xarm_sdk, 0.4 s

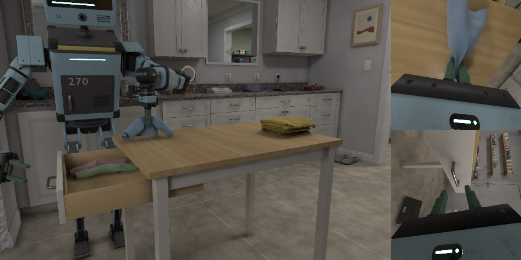R 543 -286 698, 64 74 -20, -1 26 97, 42. L 498 196 838, 0 0 -100, -100 0 0, 7. Base. Camera 1630 -150 1017, -87 45 -18, 46 89 -1
right.set_servo_cartesian([543.3, -286.3, 698.2, 101.6, 9.9, 141.3])
right.set_gripper_position(325)
left.set_servo_cartesian([498.3, 195.9, 837.6, -179.8, -0.1, -90.0])
left.set_gripper_position(50)
base.move(0.0, 0.0, 0.0)

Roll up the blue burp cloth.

right.set_servo_cartesian([543.3, -286.4, 698.2, 101.6, 9.9, 141.3])
left.set_servo_cartesian([505.8, 179.9, 866.4, -178.7, -0.1, -90.1])
left.set_gripper_position(54)
base.move(0.0, 0.2, 0.0)
